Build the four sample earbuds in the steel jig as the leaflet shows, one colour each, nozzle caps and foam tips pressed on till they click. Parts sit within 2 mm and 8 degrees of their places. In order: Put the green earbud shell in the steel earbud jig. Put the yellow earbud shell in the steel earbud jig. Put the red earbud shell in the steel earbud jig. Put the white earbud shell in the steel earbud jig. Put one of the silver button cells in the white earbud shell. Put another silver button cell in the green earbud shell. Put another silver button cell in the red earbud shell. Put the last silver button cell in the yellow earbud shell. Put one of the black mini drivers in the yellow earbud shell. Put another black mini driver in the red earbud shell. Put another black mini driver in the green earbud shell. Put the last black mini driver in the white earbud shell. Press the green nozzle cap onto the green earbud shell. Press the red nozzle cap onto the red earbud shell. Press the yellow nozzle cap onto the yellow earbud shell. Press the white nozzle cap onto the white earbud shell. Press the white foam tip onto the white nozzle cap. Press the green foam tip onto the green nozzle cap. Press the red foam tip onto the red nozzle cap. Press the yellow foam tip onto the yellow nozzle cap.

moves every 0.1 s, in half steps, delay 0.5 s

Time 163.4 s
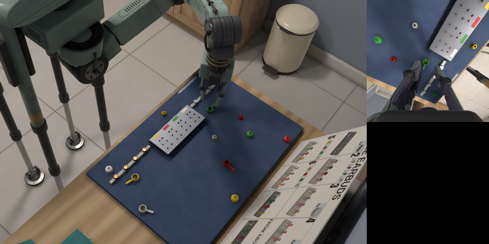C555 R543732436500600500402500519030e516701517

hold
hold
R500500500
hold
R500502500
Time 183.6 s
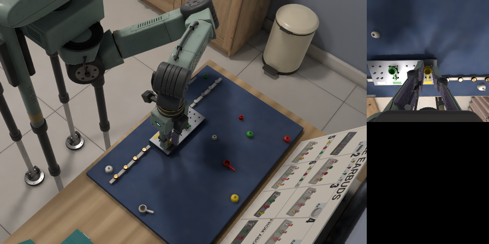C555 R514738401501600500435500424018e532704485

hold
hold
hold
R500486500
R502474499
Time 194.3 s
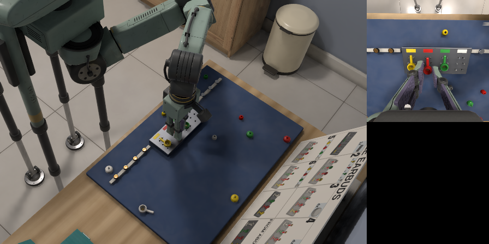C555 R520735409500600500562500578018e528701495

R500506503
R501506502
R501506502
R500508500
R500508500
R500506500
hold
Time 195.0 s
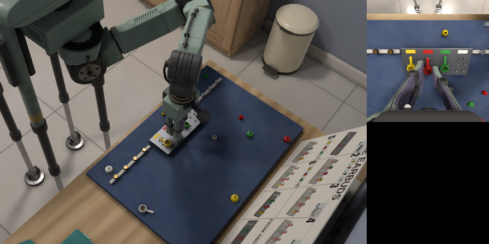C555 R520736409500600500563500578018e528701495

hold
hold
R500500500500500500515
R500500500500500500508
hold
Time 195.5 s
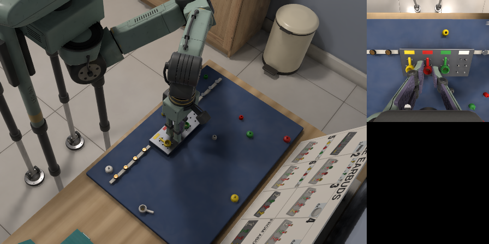C555 R520738409500600500563500578018e529702496

hold
hold
hold
R499490498
R499478498
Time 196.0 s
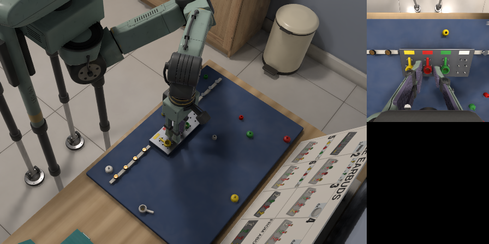C555 R520738409500600500563500578026e529703496

R497470492
R495470486500498500500e495476484
R489474473500494500500e495468474
R485478461500488500500
R479484448500484500500
R477488437500482500500e499466440
R474494427500482500500e502474428
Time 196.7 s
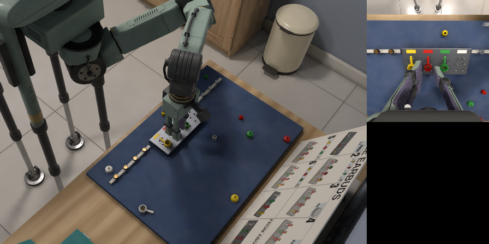C555 R520734409500600500563500578026e529701494

R472496418500482500500e511496413
R471502414500482500500
R468504413499482498500
R467506415499482498500e503504409
R467510415497484500500e502514408
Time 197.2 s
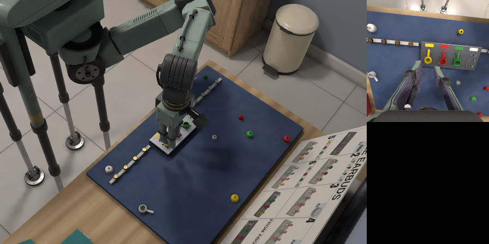C555 R516729398500600500554500584026e528693483

R471516416498484501500
R475518426499484498500
R478520439499484498500
R482524451497488500500e488500459
R489526466497492500500
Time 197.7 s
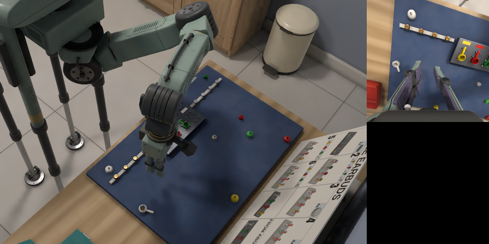C555 R508729376500600501540499592026e529691460

R493524478
R497516490500498500500
hold
hold
hold
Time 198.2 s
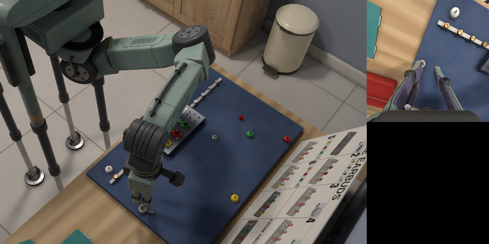C555 R501734358500600501527499596026e527693442

R500506503497502500500
R500512503497504500500
R500516503
R498518501500504500500
R498518501
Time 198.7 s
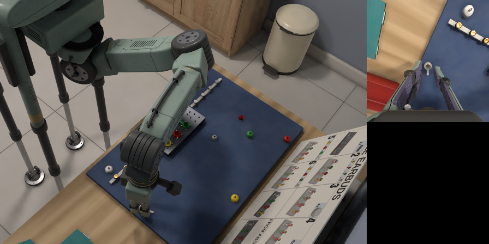C555 R500737355500600501525499597026e526694439

R500516500
R500510500
hold
hold
hold
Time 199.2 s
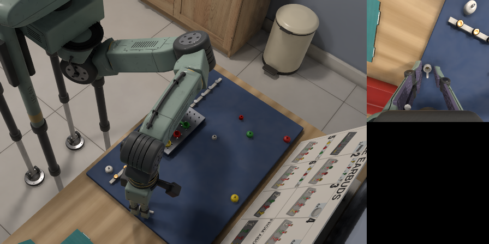C555 R500741355500600499528501596026e528696440

R500500500500500500489
hold
hold
hold
hold
R500500500500500500496
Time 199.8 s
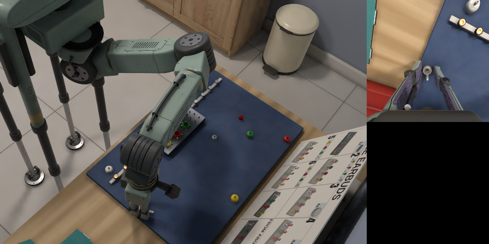C555 R500743356500600499528501596026e528697440

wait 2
R500492500
R501482502e495488504
R501478502e495486504
R501478502e495488504
R501480502
R502480506
R503482508
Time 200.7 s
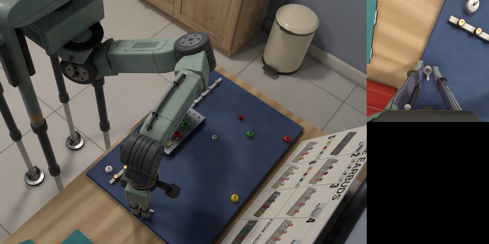C555 R500742356500600499528501596018e528697440

R506482511500496500500
R507484512500484500500e505502509
R508486517500470500500e509510508
R509488518501464502500
R510490520501462502500
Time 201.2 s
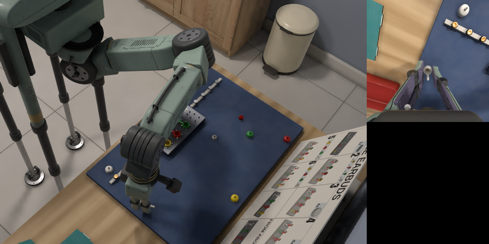C555 R500736357500600499528501596018e527694441

R510488523500462500500
R510490525500460500500
R511492527501462502500e507504522
R514494527503460500500e509512521
R516494531502460499500e506504528
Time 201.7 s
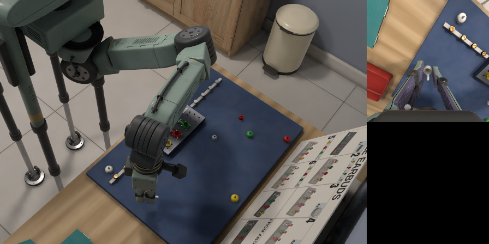C555 R502732360500600499508501600018e528694444

R515494532500462500500e500490536
R515494532500462500500
R516496531501462502500
R516498533501460502500
R516498533500460500500e503500536
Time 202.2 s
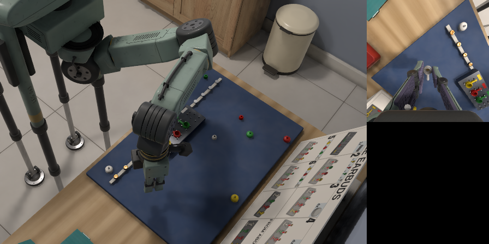C555 R506730367500600500472500596018e529694450

R517498535502460499500e507512532
R518498536502462499500
R518500536500460500500
R517500538501460502500
R517500538501460502500
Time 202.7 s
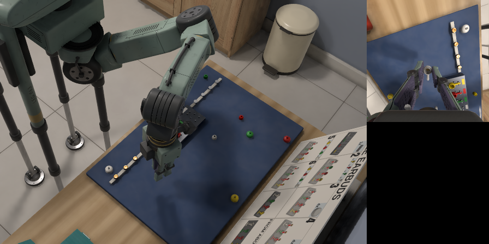C555 R510729376500600500441500580018e529692460

R518500536500460500500
R518500536500462500500e486486544
R518500536500460500500e495500539
R517500538501460502500e505518532
R518502539501460502500
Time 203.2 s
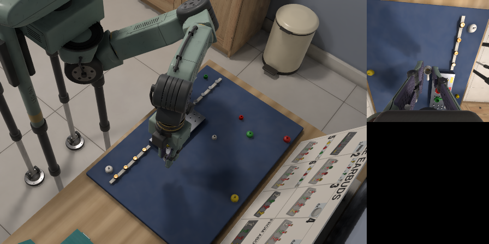C555 R514729385500600500416500554018e530692470

R518502539503462500500
R517500538502462499500
R518502536500462500500
R518504536500462500500
R518502536500460500500e479488542
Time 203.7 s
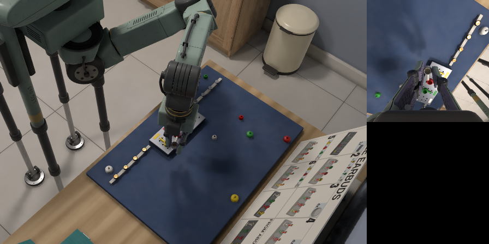C555 R519729395500600500402500521018e528692481

R517502538500460500500
R515504536500462500500e489506534
R517506535500462500500e499522528
R519506534501462502500e496516528
R517504535503462500500e488502530
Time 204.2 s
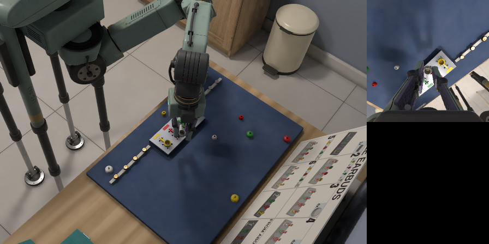C555 R523730405500600500401500486018e525692491

R515506532502464499500e482494532
R513508530500464500500e479494532
R512508529500464500500
R512508529500464500500
R511510524500468500500
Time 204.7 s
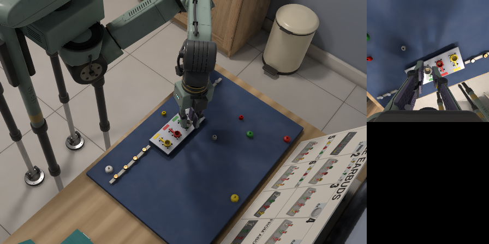C555 R528731414499600500412499453018e522694500

R512512521500476500500
R508514517
R504514512500496500500
R502508506
hold
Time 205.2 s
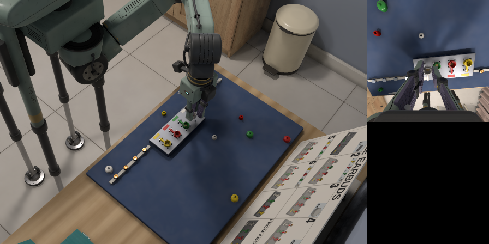C555 R531733422500600500431500427018e517692508

hold
hold
R502502499
R500504497500502500500
R500506497
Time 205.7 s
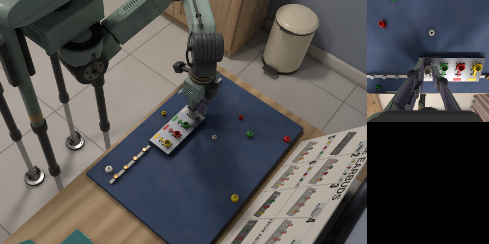C555 R532736425500600500437500422018e516694512

R500506497500504500500
R500506497
R502506499
R500506500
R500506500
hold
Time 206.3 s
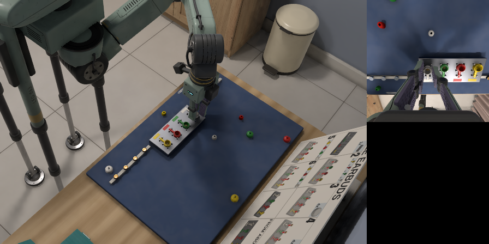C555 R533736425500600500437500423018e516694511

R500502500
hold
hold
R500502500
hold
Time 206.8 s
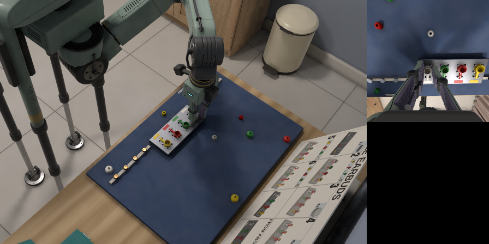C555 R533738425500600500436500423018e517695511

hold
R500502500
hold
hold
R500502500500500500515
R500502500500500500508e496494501
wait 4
R501476507500500500493
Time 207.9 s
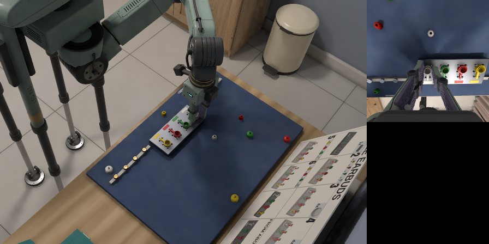C555 R533738425500600500436500423019e517695512

R502456519e498500507
R502464549500498500500e486514531
R505490575e472528555
R505522575500498500500e468534560
R505538555500498500500
R502532529
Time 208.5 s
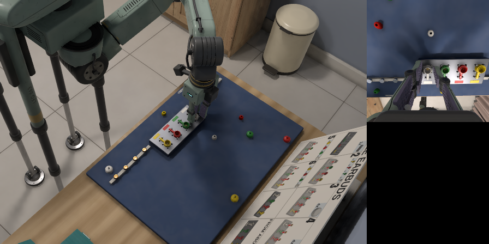C555 R533737425500600500436500424023e516694512

hold
hold
hold
R499506498
R498510497
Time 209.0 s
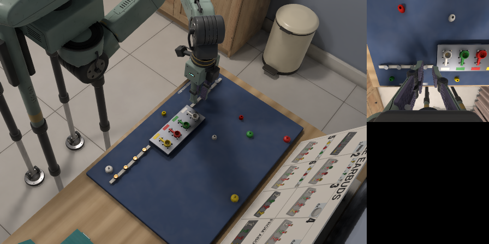C555 R534736440500600499437500423019e510700523

R498514497503500500500
R499514498
R499514498
R500512500
hold
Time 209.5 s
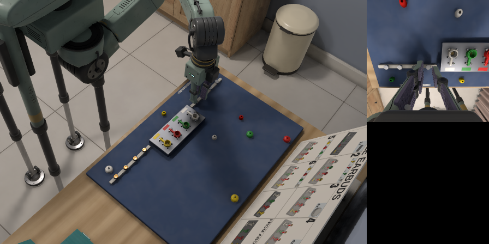C555 R534738441500600500437500422019e510702524

hold
hold
R500500500500500500489
hold
hold
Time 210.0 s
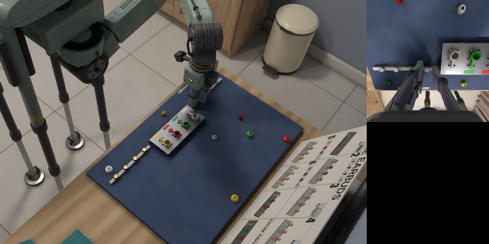C555 R533742440500600501437501422019e510703524

hold
hold
hold
hold
hold
R500488500
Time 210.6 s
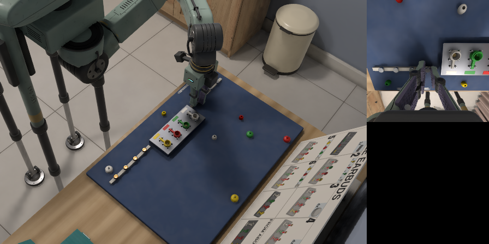C555 R533742440500600501437501422010e510703524

R499476498
R498468497
R499466496
R501468489e499478488
R500470480
R499478470499498498500
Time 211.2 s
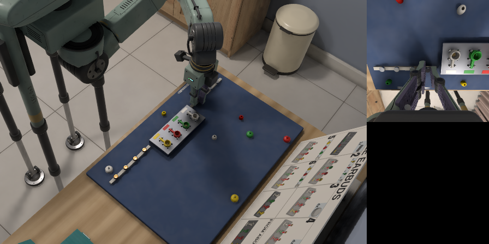C555 R533740440500600501437501422010e510703524

R498484461
R498496458
R500502457
R501508462498500501500
R500514467
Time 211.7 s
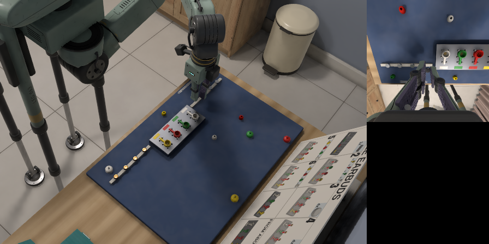C555 R533732437500600501437501422010e511698521

R498518478
R500518487e504498495
hold
R499504498
hold
